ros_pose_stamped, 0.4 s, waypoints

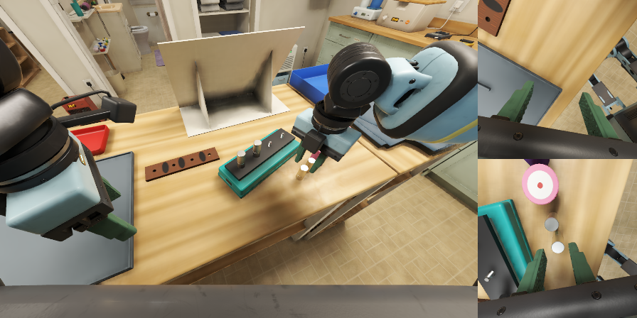R 460 -169 70, 1 1 -100, -75 -66 -1, 33. L 306 184 146, 0 0 -100, -75 -66 0, 66. Base. Head 0 51. Camera 216 0 382, 63 0 -77, 0 -100 0
right_pose: {position: {x: 0.4598, y: -0.1687, z: 0.0703}, orientation: {x: -0.912, y: 0.410, z: -0.002, w: 0.004}}
right_gripper: {position: 0.0328}
left_pose: {position: {x: 0.3060, y: 0.1840, z: 0.1456}, orientation: {x: -0.911, y: 0.412, z: 0.000, w: 0.000}}
left_gripper: {position: 0.0662}
base: {forward: 0.0000, left: 0.0000, turn_left: 0.000}
head: {pan: 0.000, tilt: 0.885}

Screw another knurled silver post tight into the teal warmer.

right_pose: {position: {x: 0.4601, y: -0.1676, z: 0.0323}, orientation: {x: -0.912, y: 0.410, z: -0.002, w: 0.004}}
left_pose: {position: {x: 0.3062, y: 0.1841, z: 0.1454}, orientation: {x: -0.911, y: 0.412, z: 0.000, w: 0.000}}
